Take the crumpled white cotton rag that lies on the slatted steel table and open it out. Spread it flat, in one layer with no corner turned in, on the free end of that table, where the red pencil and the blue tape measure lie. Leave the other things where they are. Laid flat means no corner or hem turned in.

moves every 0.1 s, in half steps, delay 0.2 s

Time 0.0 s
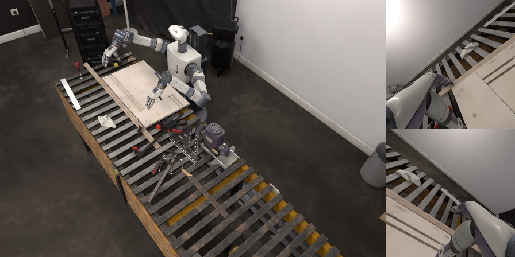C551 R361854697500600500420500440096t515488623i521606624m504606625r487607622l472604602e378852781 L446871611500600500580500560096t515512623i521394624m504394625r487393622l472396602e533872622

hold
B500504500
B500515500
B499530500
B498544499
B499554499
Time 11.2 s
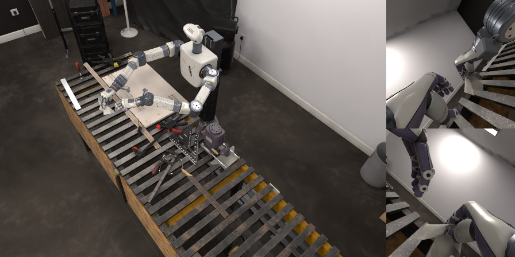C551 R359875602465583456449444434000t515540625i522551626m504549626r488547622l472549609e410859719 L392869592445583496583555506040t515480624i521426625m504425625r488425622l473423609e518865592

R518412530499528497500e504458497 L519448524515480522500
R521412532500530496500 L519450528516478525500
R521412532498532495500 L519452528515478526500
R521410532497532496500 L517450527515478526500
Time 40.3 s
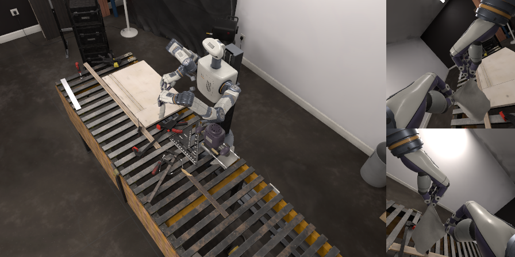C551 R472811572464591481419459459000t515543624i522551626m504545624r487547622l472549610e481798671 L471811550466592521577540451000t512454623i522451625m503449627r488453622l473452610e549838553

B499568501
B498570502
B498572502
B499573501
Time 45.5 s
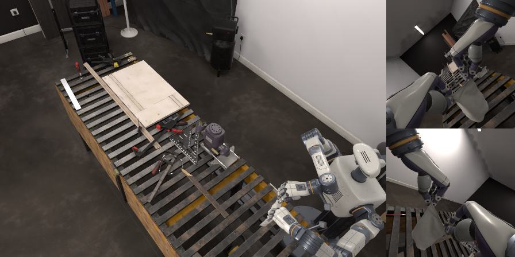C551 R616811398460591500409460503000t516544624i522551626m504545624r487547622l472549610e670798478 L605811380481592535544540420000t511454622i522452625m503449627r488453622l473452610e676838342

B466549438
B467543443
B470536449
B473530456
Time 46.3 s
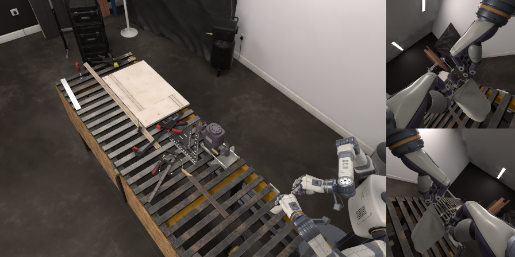C551 R635811409462591513414459531000t516544624i522551626m504546625r487547622l472549610e712798467 L619811395492592540517540410000t511454622i522452625m503449628r488453622l473452610e674838337

hold
hold
hold
hold
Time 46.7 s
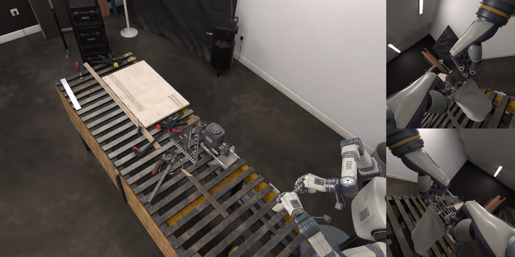C551 R638811411462591514415459534000t516544624i522551626m504546625r487547622l472549610e718798466 L621811397494591540514540410000t511454622i522452625m503449628r488453622l473452610e674838337

hold
hold
hold
hold
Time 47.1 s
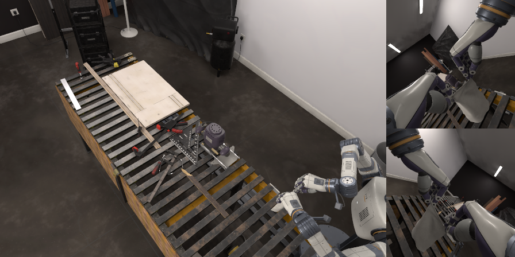C551 R638811411462591514415459534000t516544624i522551626m504546625r487547622l472549610e717798466 L621811397494591540514540410000t511454622i522452625m503449628r488453622l473452610e674838337

L500500500
hold
hold
hold
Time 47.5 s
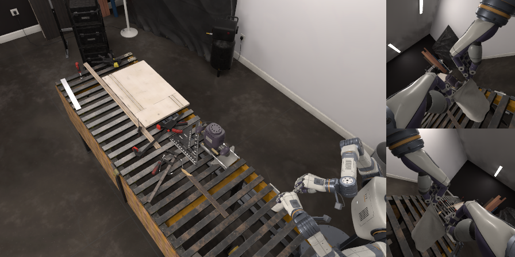C551 R637811411462591514415459534000t516544624i522551626m504546625r487547622l472549610e717798466 L620811397494591540514540410000t511454622i522452625m503449628r488453622l473452610e674838337

hold
hold
hold
hold
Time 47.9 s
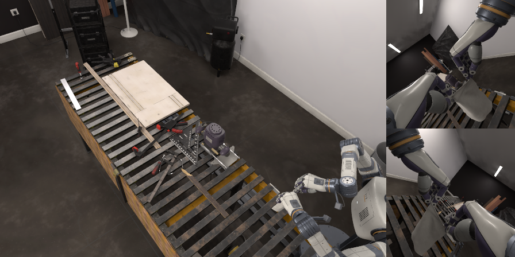C551 R637811411462591514415460534000t516544624i522551626m504546625r487547622l472549610e717798466 L620811397494591540514540410000t511454622i522452625m503449628r488453622l473452610e674838337

hold
hold
hold
hold
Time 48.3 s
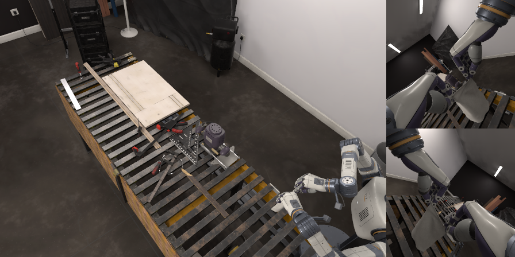C551 R637811411462591514415459534000t516544624i522551626m504546625r487547622l472549610e717798466 L620811397494591540514540410000t511454622i522452625m503449628r488453622l473452610e674838337

hold
hold
hold
hold
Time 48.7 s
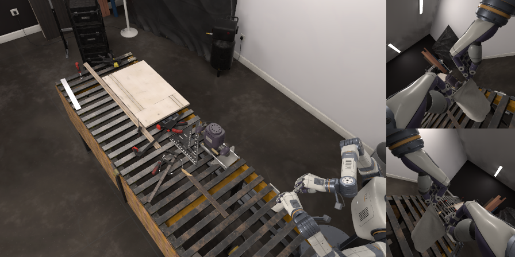C551 R637811411462591514415459534000t516544624i522551626m504546625r487547622l472549610e717798466 L621811397494591540514540410000t511454622i522452625m503449628r488453622l473452610e674838337

hold
hold
hold
hold
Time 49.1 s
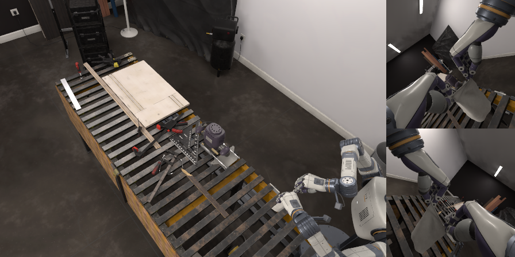C551 R637811411462591514415460534000t516544624i522551626m504546625r487547622l472549610e717798466 L621811397494591540514540410000t511454622i522452625m503449628r488453622l473452610e674838337

hold
hold
hold
hold
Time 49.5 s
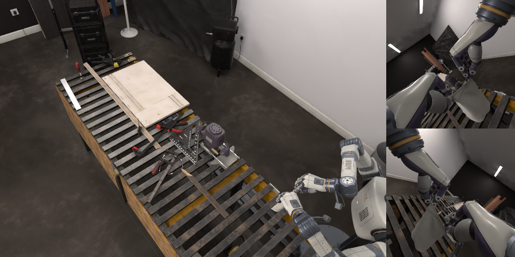C551 R637811411462591514415460534000t516544624i522551626m504546625r487547622l472549610e717798466 L621811397494591540514540410000t511454622i522452625m503449628r488453622l473452610e674838337

hold
hold
hold
hold
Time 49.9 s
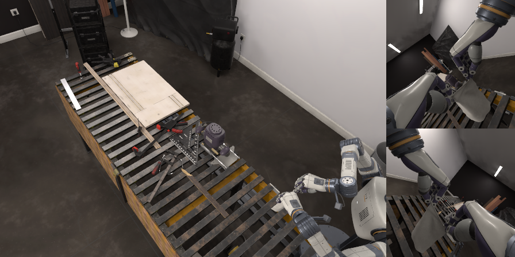C551 R637811411462591514415459534000t516544624i522551626m504546625r487547622l472549610e717798466 L621811397494591540514540410000t511454622i522452625m503449628r488453622l473452610e674838337

hold
hold
hold
hold
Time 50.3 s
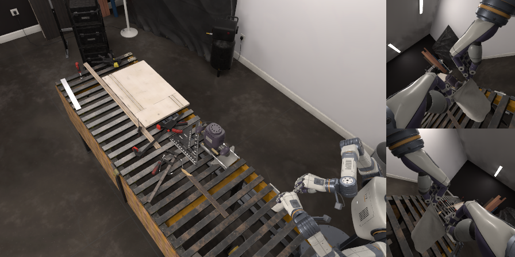C551 R637811411462591514415460534000t516544624i522551626m504546625r487547622l472549610e717798466 L621811397494591540514540410000t511454622i522452625m503449628r488453622l473452610e674838337

hold
hold
hold
hold
hold
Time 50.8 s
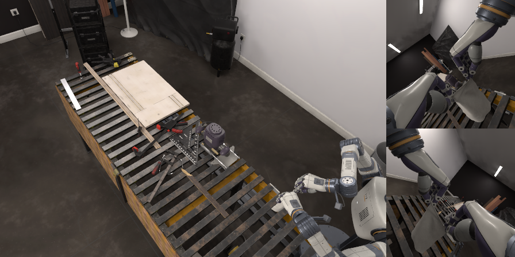C551 R637811411462591514415460534000t516544624i522551626m504546625r487547622l472549610e717798466 L621811397494591540514540410000t511454622i522452625m503449628r488453622l473452610e674838337

hold
hold
hold
hold
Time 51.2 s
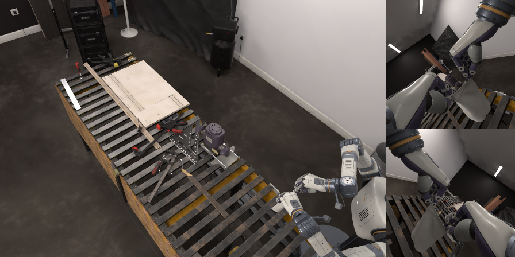C551 R637811411462591514415459534000t516544624i522551626m504546625r487547622l472549610e717798466 L621811397494591540514540410000t511454622i522452625m503449628r488453622l473452610e674838337

hold
hold
hold
hold
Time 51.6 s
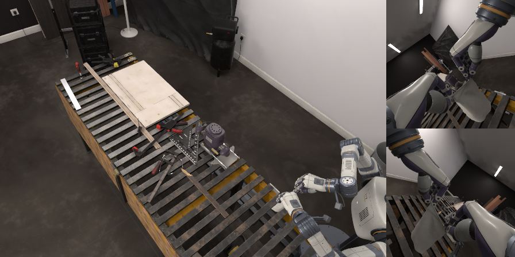C551 R637811411462591514415460534000t516544624i522551626m503546625r487547622l472549610e717798466 L621811397494591540514540410000t511454622i522452625m503449628r488453622l473452610e674838337

hold
hold
hold
hold
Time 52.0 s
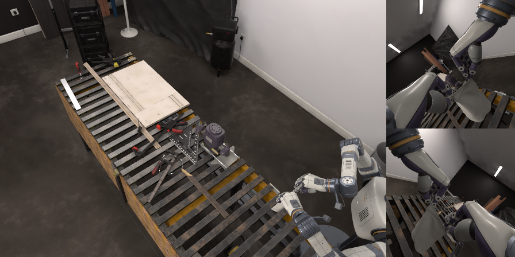C551 R637811411462591514415460534000t516544624i522551626m503546625r487547622l472549610e717798466 L621811397494591540514540410000t511454622i522452625m503449628r488453622l473452610e674838337

hold
hold
hold
hold
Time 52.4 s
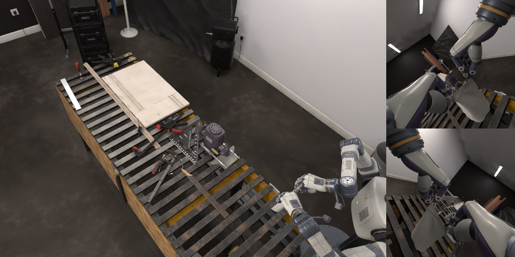C551 R637811411462591514415460534000t516544624i522551626m503546625r487547622l472549610e717798466 L621811397494591540514540410000t511454622i522452625m503449628r488453622l473452610e674838337

hold
hold
hold
hold
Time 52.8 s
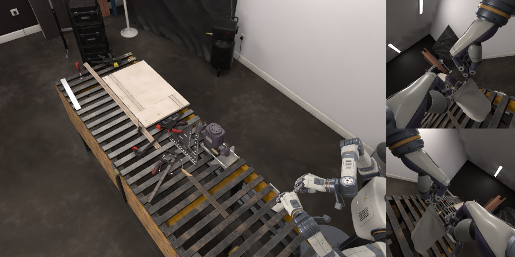C551 R637811411462591514415460534000t516544624i522551626m503546625r487547622l472549610e717798466 L621811397494591540514540410000t511454622i522452625m503449628r488453622l473452610e674838337

hold
hold
hold
hold
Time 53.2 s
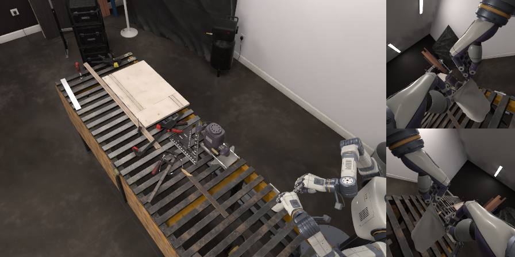C551 R637811411462591514415460534000t516544624i522551626m503546625r487547622l472549610e717798466 L621811397494591540514540410000t511454622i522452625m503449628r488453622l473452610e674838337

hold
hold
hold
hold
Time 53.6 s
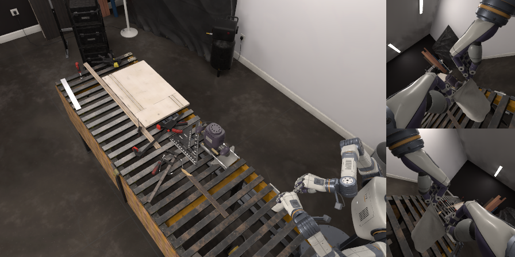C551 R637811411462591514415460534000t516544624i522551626m503546625r487547622l472549610e717798466 L621811397494591540514540410000t511454622i522452625m503449628r488453622l473452610e674838337

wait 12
R501514494 L502514492
R503532486 L506532485
R508558473 L508556473500498500500
R511576463501502498500 L511576463498498499500
R513590455 L513590455498498499500
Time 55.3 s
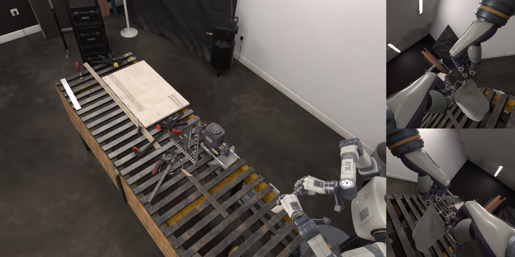C551 R638815409462591514415459534000t516544624i522551626m503546625r487547622l472549610e717798466 L621816395493591540514540410000t511454622i522452625m503449628r488453622l473452610e673841334

R513596455499504497500 L516596454498498499500
R513598459e464544478 L515596456
R511598463e460550481 L512596461498498499500e533570438
R506594472e468544483 L506594472e535560448
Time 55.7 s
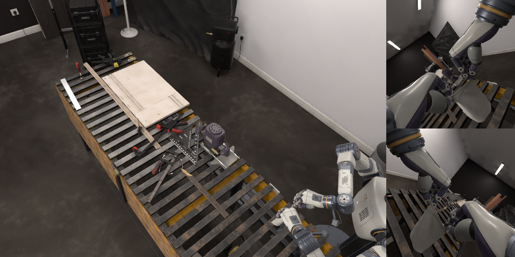C551 R641834400463592515415460536000t516544624i522551626m503546625r487547622l472549610e713803462 L624834386492592538516539409000t511454622i522452625m503449628r488453622l473452610e676858322

R503592481499502497500e467548489 L503592481
R500590491e462558498 L499590490498500499500
R495588497499500497500e465558502 L495588497
R493586501499500497500e468562505 L492586502496500498500
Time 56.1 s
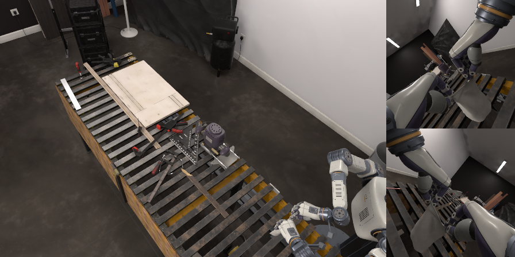C551 R642854395464592515415461536000t516544624i522551626m503546625r487547622l472549610e706813459 L626854381492592538517539409000t511454622i522452625m503449628r488453622l473452610e683871311

R493580505499500497500e470562509 L493580505
R489574512499500497500e470568518 L490574510
R484566521499500497500e476560523 L485566519498500499500
R479558530499498497500e481552531 L480558528496498498500
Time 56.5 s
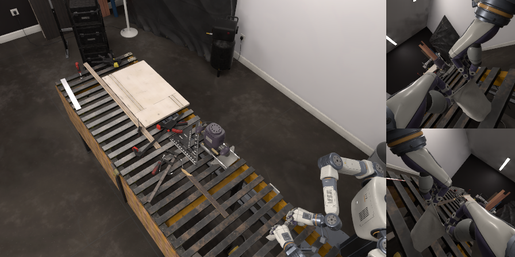C551 R641871395466593514415463536000t516544624i522551626m503546625r487547622l472549610e699826460 L624872381493593536518537409000t511454622i522452625m503449628r488453622l473452610e687880308

R473552538499496497500e483554541 L475550534
R468546542e487548545 L472544539497496501500
R466544545498496499500e492536544 L468544542497496501500
R465542547498496499500e493546546 L469542545497496501500
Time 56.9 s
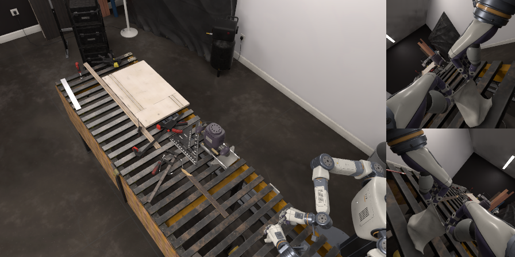C551 R636883401468594513413465535000t516544624i522551626m503546625r487547622l472549610e694838466 L620883387493594534519535408000t511454622i522452625m503449628r488453622l473452610e687885311

R468542546e494552545 L469540545
R469540545499498497500e499528536 L468540542500498500500
R467540544e502514530 L468542542498498499500
R467538544e503512529 L468540542
